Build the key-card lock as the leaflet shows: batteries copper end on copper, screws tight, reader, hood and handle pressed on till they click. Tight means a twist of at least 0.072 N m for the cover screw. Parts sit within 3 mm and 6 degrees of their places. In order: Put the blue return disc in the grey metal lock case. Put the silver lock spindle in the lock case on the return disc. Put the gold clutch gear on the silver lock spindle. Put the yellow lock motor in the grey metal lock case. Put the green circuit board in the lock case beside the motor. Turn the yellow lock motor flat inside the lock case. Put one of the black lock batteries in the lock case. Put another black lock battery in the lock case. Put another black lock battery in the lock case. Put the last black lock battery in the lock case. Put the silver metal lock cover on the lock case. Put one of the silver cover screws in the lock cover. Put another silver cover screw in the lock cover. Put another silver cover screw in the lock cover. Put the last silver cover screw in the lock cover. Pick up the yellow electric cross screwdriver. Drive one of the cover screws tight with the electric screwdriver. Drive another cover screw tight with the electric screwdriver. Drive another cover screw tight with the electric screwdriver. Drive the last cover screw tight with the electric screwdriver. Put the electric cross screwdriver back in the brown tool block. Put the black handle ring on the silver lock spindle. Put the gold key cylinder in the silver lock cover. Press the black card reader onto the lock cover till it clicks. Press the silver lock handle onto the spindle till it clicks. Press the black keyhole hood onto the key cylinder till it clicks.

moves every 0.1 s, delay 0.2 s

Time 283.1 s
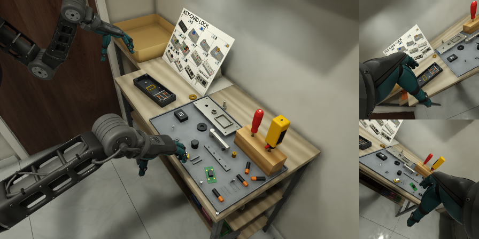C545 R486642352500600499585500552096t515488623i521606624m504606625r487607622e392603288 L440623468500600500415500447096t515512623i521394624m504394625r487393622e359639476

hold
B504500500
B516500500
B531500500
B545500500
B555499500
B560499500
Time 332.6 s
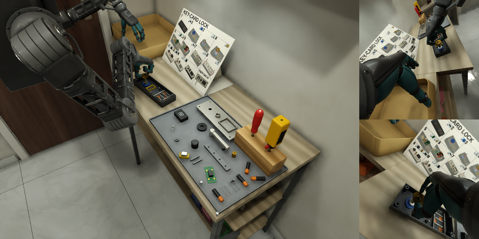C545 R458680508501600495577502564018t518523607i518568608m506545563r490543556e448645404 L435655568501600500416501555096t515512623i521394624m504394625r487393622e339630546

R500508500
R500504500
hold
hold
hold
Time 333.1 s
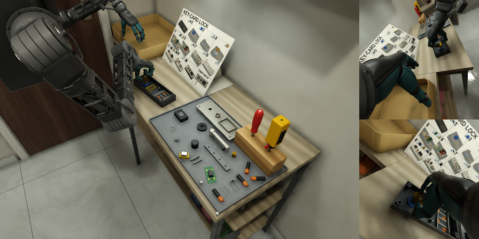C545 R458684508501600496577502564018t518523607i518568608m506545563r490543556e447645404 L435655568501600500416501555096t515512623i521394624m504394625r487393622e339630546

R500500500t500508498i500492497
R500501500t500500499i500499500
Rt500498500i500502500
Rt500495501i501505500
Rt498493500i499509499m500499503r500499502
Rt499496499i499506499m500500506r500498506
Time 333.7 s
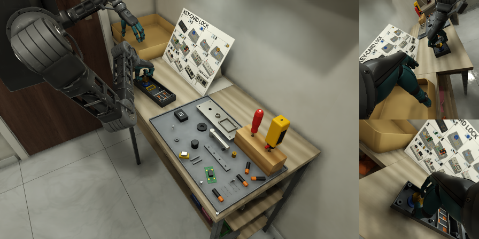C545 R458684508501600496577502564024t518519608i518572608m506545563r490543556e447645404 L435655568501600500416501555096t515512623i521394624m504394625r487393622e339630546

Rm500500506r500497507
Rm500500506r500498506
R500491499i499500500m500499505r500499504
R501474497r500500503
R506467488500503500500m500500502e508497495
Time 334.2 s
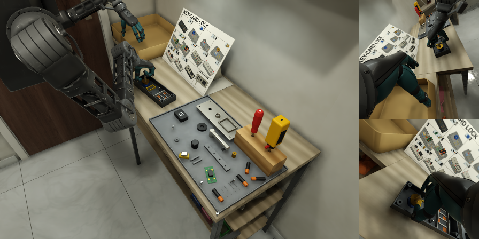C545 R458683508501600495577502564028t517517607i517576607m506544572r490540564e447645404 L435655568501600500416501555096t515512623i521394624m504394625r487393622e339630546

R512475472500507500500t499501500e509500481
R517485457500509500500
R519490450500510500500
R520491449500511500500
R521493449500512500500
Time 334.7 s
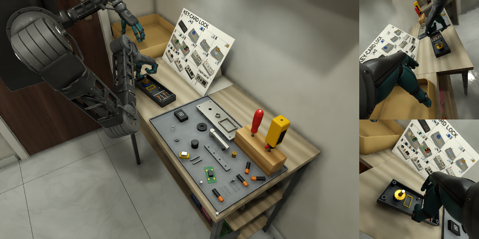C545 R465671489501600496585501553027t516518607i516576607m506544574r490540566e451646392 L435655568501600500416501555096t515512623i521394624m504394625r487393622e339630546

R521494449500512500500e503497458
R520495448500511500500e504494457
R520496448500511500500e501492456
R520498448500511500500e498489456
R521500448499511500500e497486455
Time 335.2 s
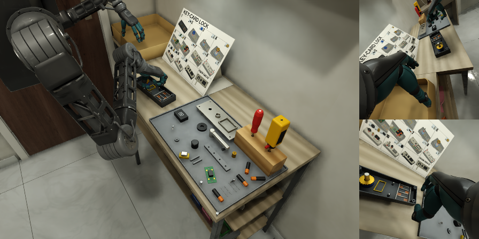C545 R476667462500600497594501534027t516518607i516576607m506544574r490540566e451644369 L435655568501600500416501555096t515512623i521394624m504394625r487393622e339630546

R521501448499511500500e497483455
R521502448500512500500e496481455
R520503449500512500500e495477455
R520504449500511500500e495473456
R520505449500511500500e495469457
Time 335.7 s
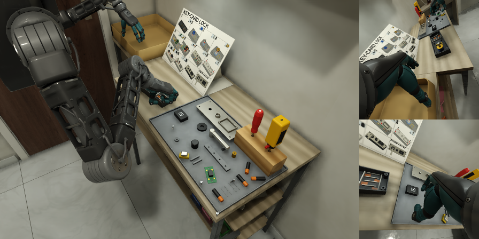C545 R486668437500600498599501516027t516518607i516576607m506544574r490540566e449634345 L435655568501600500416501555096t515512623i521394624m504394625r487393622e339630546

R520507448500511500500
R520508448500512500500
R520509448500512500500
R520510449500511500500
R518510455500510500500
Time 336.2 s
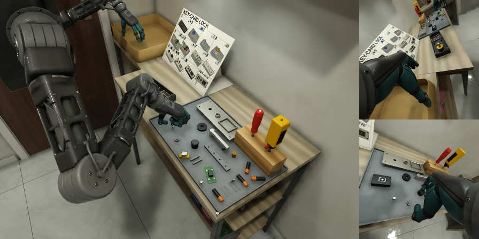C545 R496671410499600499600501495027t516518607i516576607m506544574r490540566e446616324 L435655568501600500416501555096t515512623i521394624m504394625r487393622e339630546

R513507466500508500500
R508505478500505500500e497485491
R505503487
R503501493499501499500
hold
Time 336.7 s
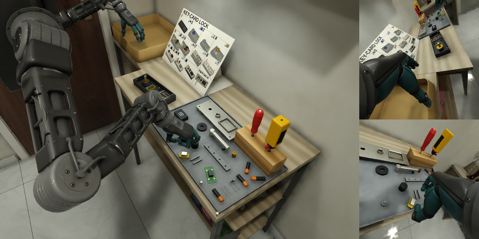C545 R503675394499600499599501484027t516518607i516576607m506544574r490540566e444604316 L435655568501600500416501555096t515512623i521394624m504394625r487393622e339630546

hold
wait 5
Rt501499501i500501502
Rt502495508i499507510
Rt502486515i498518516
Rt499477515i499522513
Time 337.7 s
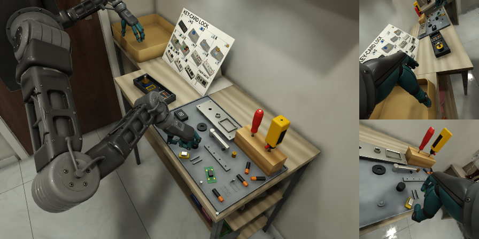C545 R503675393500600498599500483028t516517608i516577609m506544574r490540566e444604316 L435655568501600500416501555096t515512623i521394624m504394625r487393622e339630546

Rt499477508i501516506
Rt498486501i501509500
Rt499494499i501504499
hold
hold
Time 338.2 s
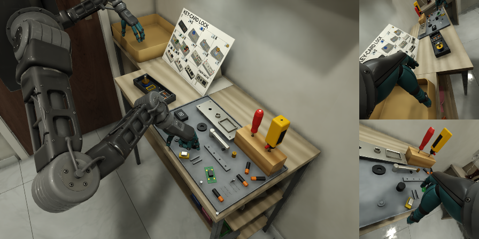C545 R503675393500600498599500483069t516490624i515604624m506544574r490540566e444605316 L435655568501600500416501555096t515512623i521394624m504394625r487393622e339630546

hold
hold
R500504500t500507501i500486502
R501507500t500511501i500482502
R501509500t500514501i500485501
R501508500501499500500t500512500i500489500
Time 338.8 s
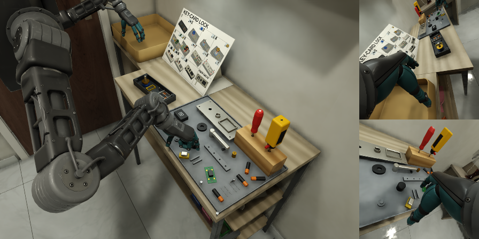C545 R503676393500600498599500483054t516497624i515590626m506544574r490540566e443605316 L435655568501600500416501555096t515512623i521394624m504394625r487393622e339630546

R501508500t499512500i499489500
R501509500t500512500i500489500
R501509501t500512500i500490500
R501509501500499499500t500510500
R501512500t500499500
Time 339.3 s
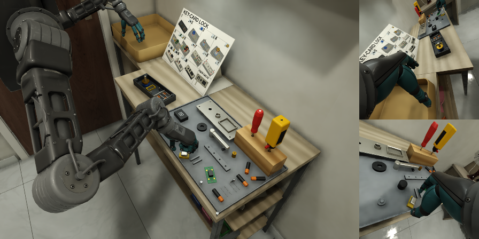C545 R504681393500600499599500484030t515514625i515575626m506544574r490540566e443608317 L435655568501600500416501555096t515512623i521394624m504394625r487393622e339630546

R500514500t500505499i500491498m500500499r500500499e499506503
R500510501t500500499i500498500m500500501r500500501
R501505500t500508499i500494499m500500499r500500499
Rt500502501i500504501m500500501r500500501
hold
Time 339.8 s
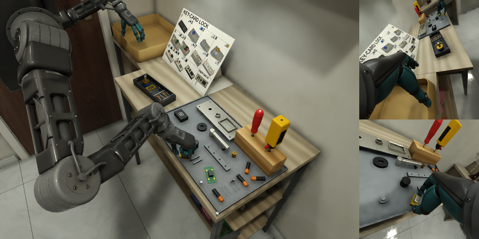C545 R504686393501600499599499485020t515520624i515568625m506543574r490540566e442610318 L435655568501600500416501555096t515512623i521394624m504394625r487393622e339630546

Rt500503500i500497500
Rt500506500
Rt500506500
Rt500505500i500496500
Rt500501500i499500500
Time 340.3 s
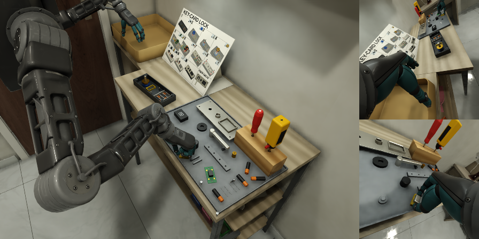C545 R504686393501600499599499485013t515527625i515566625m506543574r490540567e442610318 L435655568501600500416501555096t515512623i521394624m504394625r487393622e339630546

Rt500506498i500494498m500500499r500500499
Rt501513496i502488496m500500497r500500497
Rt501517495i503484495
Rm500500497r500500497
Ri502484495m500500497r500500497
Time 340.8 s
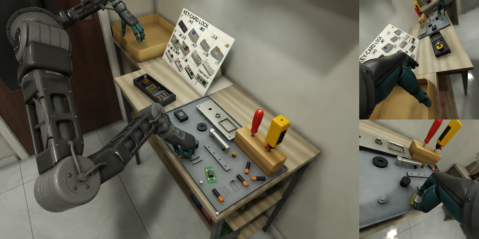C545 R504686393501600499599499485010t515529624i516565625m506544571r490540564e442610318 L435655568501600500416501555096t515512623i521394624m504394625r487393622e339630546

Rm500500497r500500497
R499495500m500500497r500500497
R499489500
R500480500m500500497r500501497
R500475499
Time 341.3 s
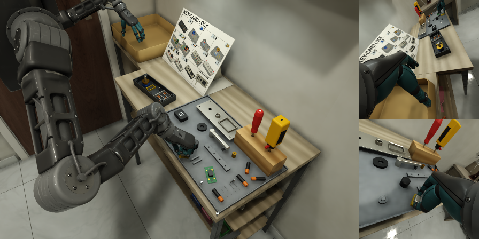C545 R504684393501600499599499485010t515529624i515564625m507544567r490540560e442609318 L435655568501600500416501555096t515512623i521394624m504394625r487393622e339630546

R500478500m500500497r500501498
R500486500
Rm500501498r500501499
R500498500
hold
